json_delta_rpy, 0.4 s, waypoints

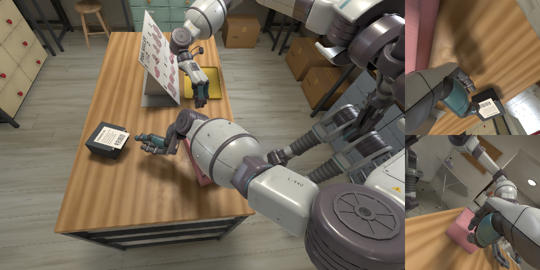R 583 -257 959, 7 41 -91, -22 90 39, 8, tips 21 43 154, 30 72 155, 6 73 154. L 836 -142 924, 85 -48 -23, 24 -4 97, 33, tips 22 -31 153, 30 -85 155, 6 -85 155. Base. Camera 774 295 1574, -21 -52 -83, -96 29 6

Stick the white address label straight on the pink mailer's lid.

{"right": {"position": {"x": -0.6, "y": 0.3, "z": -0.3}, "thumb": {"thumb_x": 0.2, "thumb_y": 0.3, "thumb_z": -0.1}, "index": {"index_x": 0.0, "index_y": 0.2, "index_z": 0.1}, "middle": {"middle_x": 0.0, "middle_y": 0.1, "middle_z": 0.0}}, "left": {"position": {"x": 37.4, "y": -21.4, "z": -23.4}, "rotation": {"roll": 2.4, "pitch": -4.8, "yaw": -3.8}, "thumb": {"thumb_x": 0.1, "thumb_y": 0.0, "thumb_z": 0.0}, "index": {"index_x": 0.2, "index_y": -0.5, "index_z": 0.2}, "middle": {"middle_x": 0.0, "middle_y": -0.1, "middle_z": 0.1}}, "base": {"forward": -0.1, "left": 0.0, "turn_left": 0.0}}
